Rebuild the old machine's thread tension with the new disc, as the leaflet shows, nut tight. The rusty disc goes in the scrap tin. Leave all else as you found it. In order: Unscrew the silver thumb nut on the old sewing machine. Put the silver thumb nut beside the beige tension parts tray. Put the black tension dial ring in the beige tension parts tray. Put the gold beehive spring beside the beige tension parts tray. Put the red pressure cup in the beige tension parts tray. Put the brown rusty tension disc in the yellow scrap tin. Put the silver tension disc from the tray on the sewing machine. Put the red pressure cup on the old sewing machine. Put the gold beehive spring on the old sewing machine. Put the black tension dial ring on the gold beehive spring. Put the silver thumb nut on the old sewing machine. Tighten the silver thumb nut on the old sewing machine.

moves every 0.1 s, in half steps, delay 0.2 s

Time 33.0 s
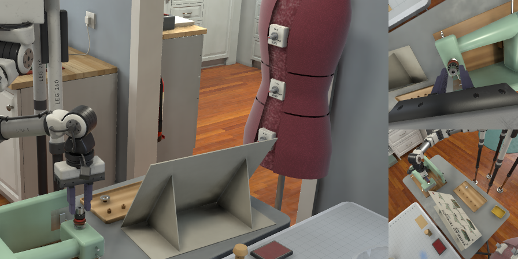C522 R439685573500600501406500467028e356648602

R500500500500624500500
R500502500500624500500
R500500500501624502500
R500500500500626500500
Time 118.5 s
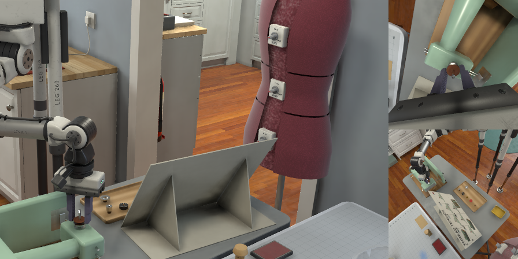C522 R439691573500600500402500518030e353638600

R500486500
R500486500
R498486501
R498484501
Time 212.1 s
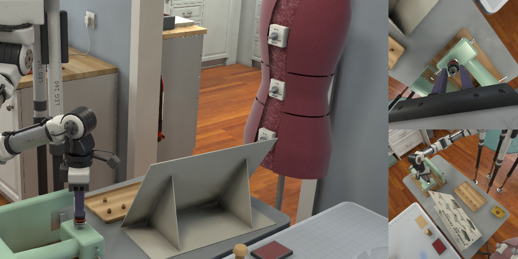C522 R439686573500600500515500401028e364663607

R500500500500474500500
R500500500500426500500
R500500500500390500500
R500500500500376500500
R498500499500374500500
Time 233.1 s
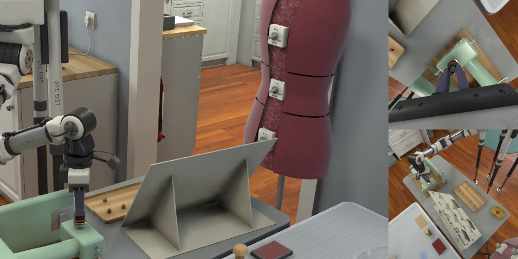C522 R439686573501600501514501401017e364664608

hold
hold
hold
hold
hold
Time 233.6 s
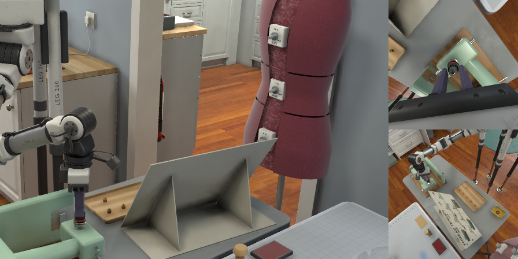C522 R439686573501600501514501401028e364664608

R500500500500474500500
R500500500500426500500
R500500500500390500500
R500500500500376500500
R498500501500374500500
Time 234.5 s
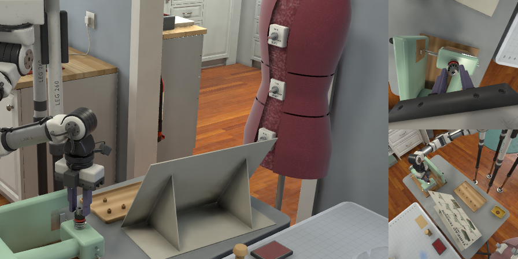C522 R439686573499600501598501481028e360656604

R500500500500374500500
R499498498500374500500
R500500500501376502500
R500500500500376500500
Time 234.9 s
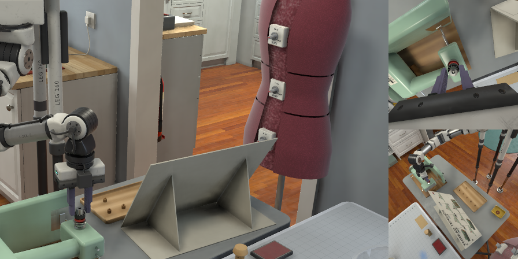C522 R439686573499600500576501565028e358652603

R500500500500374500500
R500500500500402500500
R500500500500450500500
hold
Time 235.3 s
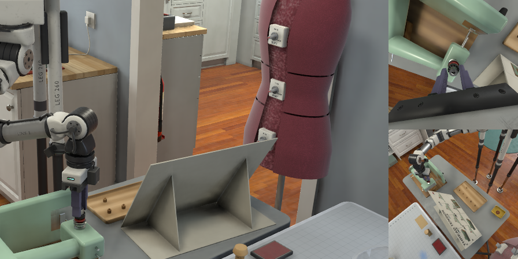C522 R439686573499600499498501600028e356648602

hold
hold
hold
R501500502500500500497
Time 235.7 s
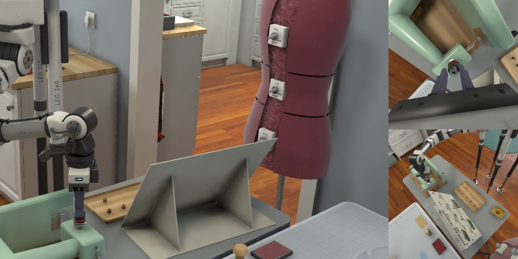C522 R439686573499600499486501599028e356648602

hold
R500500500
hold
R500500500500500500497
hold
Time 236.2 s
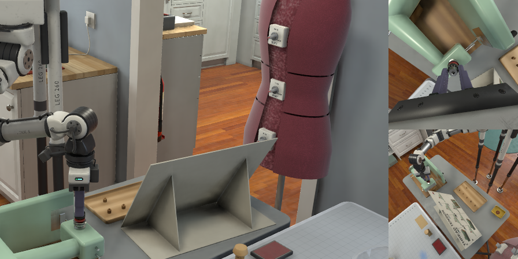C522 R439686573499600499486501599025e356648602

R500500500500500500497
hold
R500500500500500500497
hold
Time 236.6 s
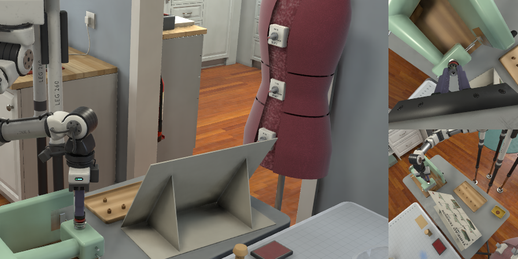C522 R439686573499600499486501599019e356648602

R500500500500500500497
hold
hold
R500500500500500500497
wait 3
R500500500500518500500
R500500500500550500500
R500500500500574500500
R500500500500582500500
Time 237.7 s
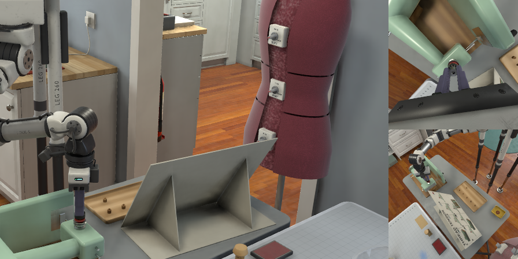C522 R439686573499600499495501600017e357649602

R500500500500582500500
R500500500500582500500
R500500500500584500500
R500500500500584500500
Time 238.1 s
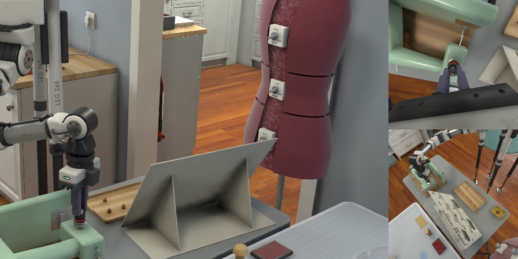C522 R439686573499600500550501586017e359654604

R500500500500582500500
R500500500500582500500
R500500500500584500500
R500500500500584500500
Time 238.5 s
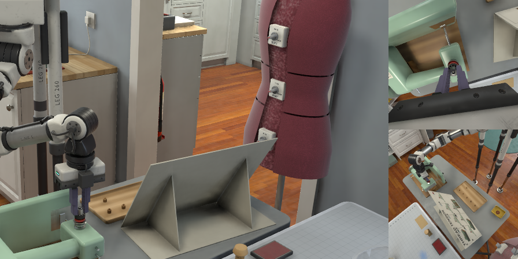C522 R439686573499600500590501543017e362659606

R500500500500582500500
R500500500500582500500
R500500500500582500500
R500500500500584500500
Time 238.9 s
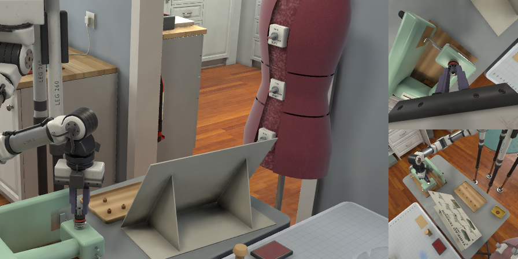C522 R439686573499600501599501485017e364663607

R500500500500580500500
R500500500500562500500
R500500500500542500506
R500500500500530500500
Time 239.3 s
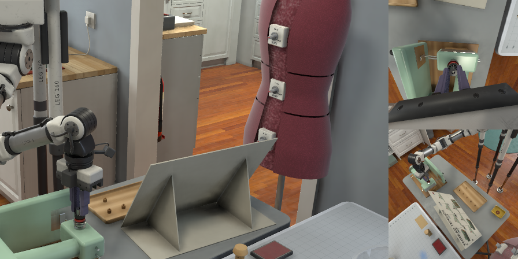C522 R439686573500600501575500434018e364663607

R500500500500528500500
R500500500500540500500
R500500500500560500500
R500500500500576500500
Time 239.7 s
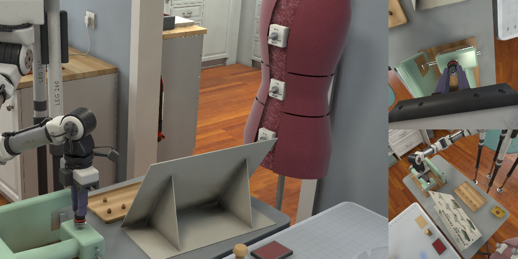C522 R439686573501600501557500418018e364663607

R500500500500564500500
R500500500500534500500
hold
hold
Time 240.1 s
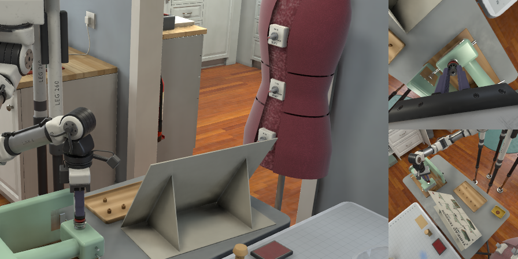C522 R439686573501600501516500401018e363664608

R500500500500500500515
R500500500500500500510
hold
hold
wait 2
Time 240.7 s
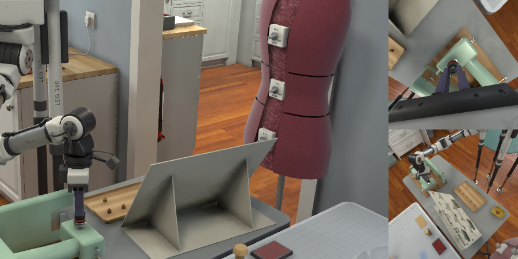C522 R439686573501600500514500401027e363664608

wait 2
R500500500500474500500
R500500500500426500500
R500500500500390500500
R500500500500376500500
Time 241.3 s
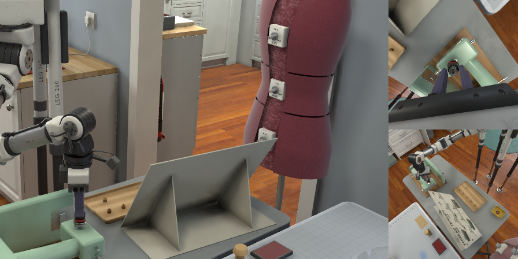C522 R439686573501600501527500404028e363663607

R498500501500374500500
R498500501500376500500
R499500498500376500500
R502500499500376500500
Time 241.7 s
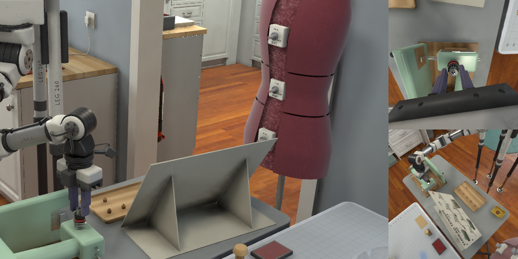C522 R439686573500600501592500460028e360658605

R500500500500376500500
R498500501500374500500
R499498498500374500500
R500500500501376502500
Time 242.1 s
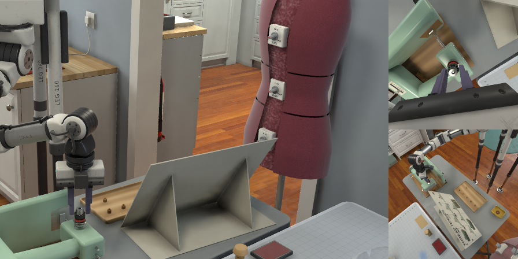C522 R439686573499600500589500546028e358653603

R502500499500376500500
R500500500500376500500
R500500500500402500500
R500500500500450500500
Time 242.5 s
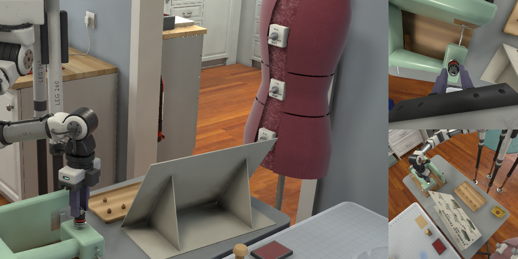C522 R439686573499600500519500598028e357649602

R500500500500486500500
R500500500500498500500
hold
R500500500
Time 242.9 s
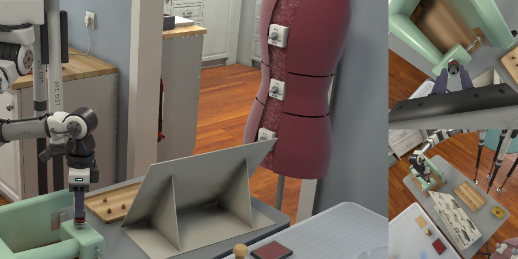C522 R439686573499600499485501599028e356648602

hold
hold
R500500500500500500497
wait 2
R500500500500500500497
hold
R500500500500500500497
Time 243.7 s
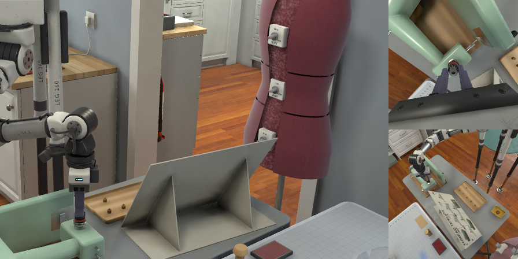C522 R439686573499600499485501599022e356648602

hold
R500500500500500500497
hold
R500500500500500500497
hold
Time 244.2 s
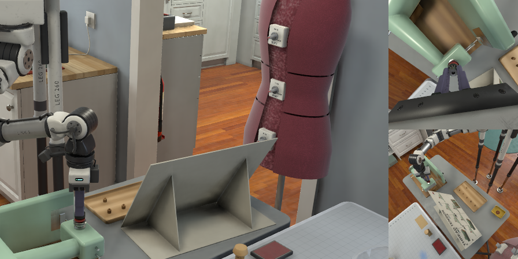C522 R439686573499600499485500599018e356648602

R500500500500500500497
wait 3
R499500498500518500500
R500500500500550500500
R500500500500574500500
R500500500500584500500
R500500500500584500500
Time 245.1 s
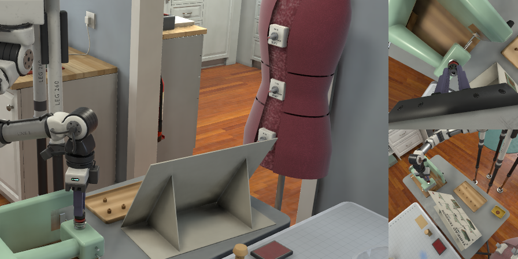C522 R439686573499600500515500599018e357651603

R502500499500582500500
R499500498500582500497
R500500500500486500500
hold
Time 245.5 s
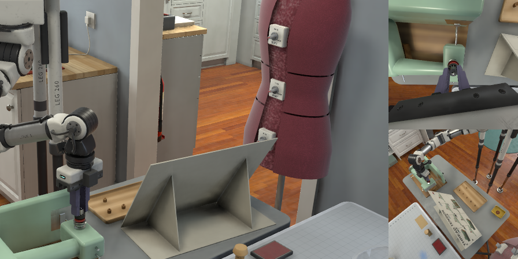C522 R439686573499600501568500573018e360655604

hold
hold
hold
R500500500500500500510
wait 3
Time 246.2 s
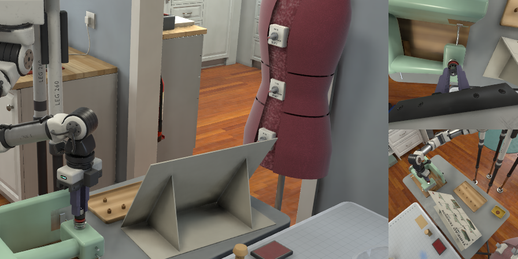C522 R439686573499600501551500586017e359655604

hold
hold
hold
R500500500500476500500
R500500500500430500500
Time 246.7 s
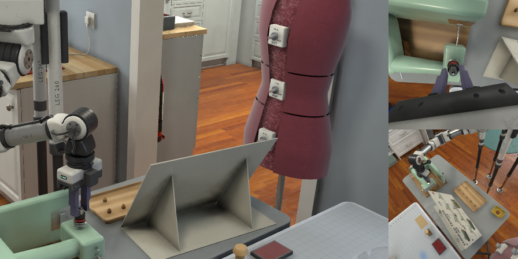C522 R439686573499600501551500586027e359655604

R500500500500396500500
R500500500500386500500
R499500498500384500500
R500500500500408500500
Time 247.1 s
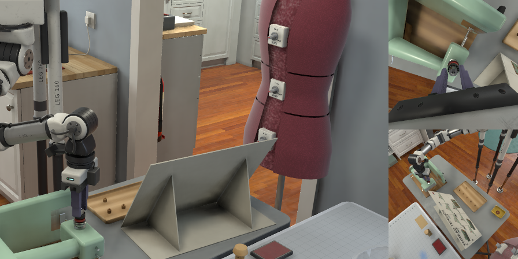C522 R439686573499600500501500600027e358651603

R500500500500452500500
R500500500
hold
hold
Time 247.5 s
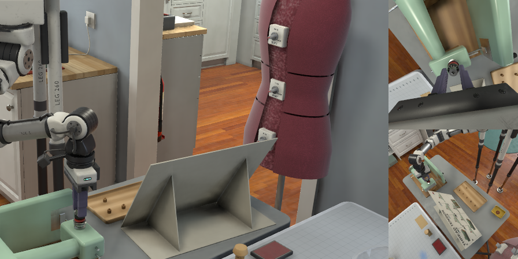C522 R439686573499600500451500587027e357650602

hold
R500500500500500500497
hold
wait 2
R500500500500500500497
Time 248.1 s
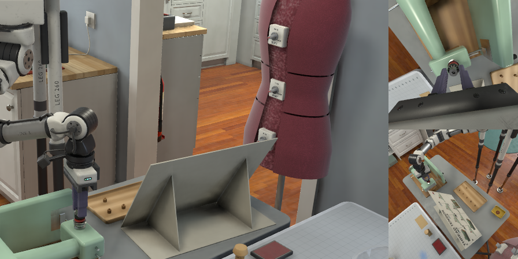C522 R439686573499600500451500587024e357650602

hold
R500500500500500500497
hold
R500500500500500500497
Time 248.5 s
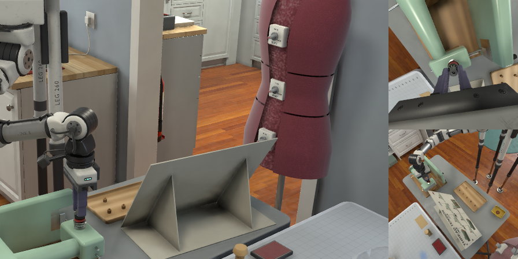C522 R439686573499600500451500587018e357650602

hold
R500500500500500500497
hold
R500500500500500500497
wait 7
R500500500500506500500
R500500500500514500500
R500500500500520500500
R500500500500522500497
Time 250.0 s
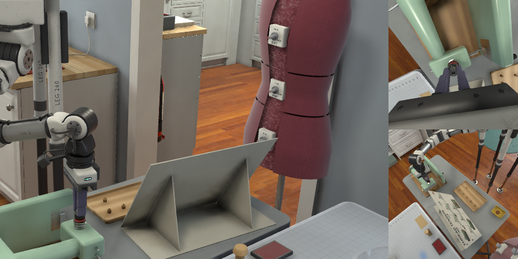C522 R439686573499600500454500589017e357650603

R500500500500522500497
R500500500500522500500
R500500500500524500500
R500500500500524500500
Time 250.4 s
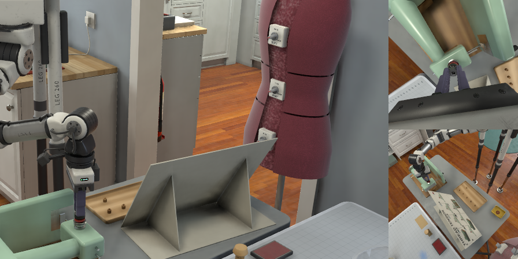C522 R439686573499600500468500595017e358651603

R500500500500518500500
R500500500500512500500
R500500500500508500500
R500500500500508500500
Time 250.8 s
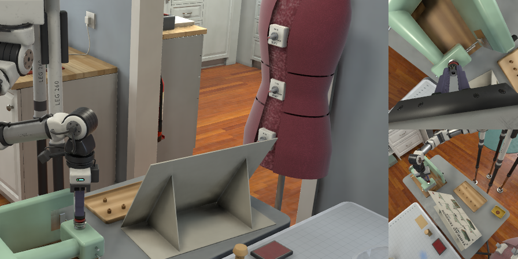C522 R439686573499600500481500598017e358652603

R500500500500498500500
hold
hold
hold
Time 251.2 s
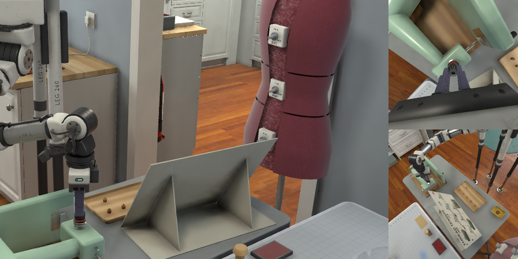C522 R439686573499600500483500598017e358652603

hold
R500500500500500500515
R500500500500500500510
hold
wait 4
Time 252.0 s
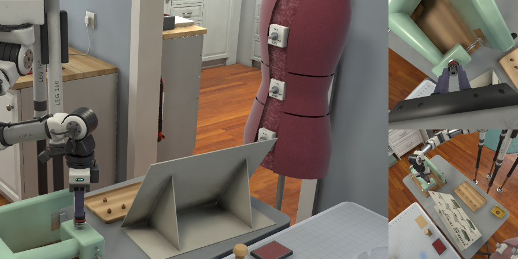C522 R439686573499600500482500598027e358652603

hold
R500500500500480500500
R500500500500442500500
R500500500500434500500
R500500500500462500500
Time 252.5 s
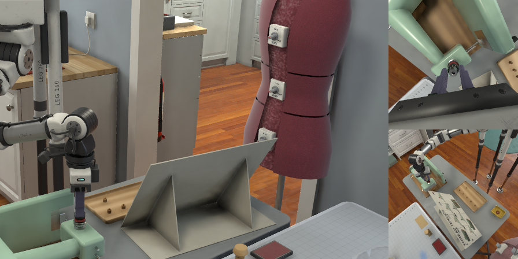C522 R439686573499600500465500594027e358651603

hold
hold
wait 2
R500500500500500500492
hold
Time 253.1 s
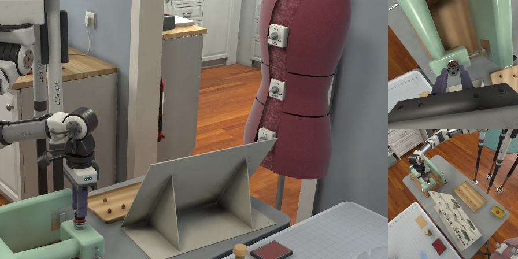C522 R439686573499600500450500586027e357651603

hold
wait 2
R500500500500500500492
hold
hold
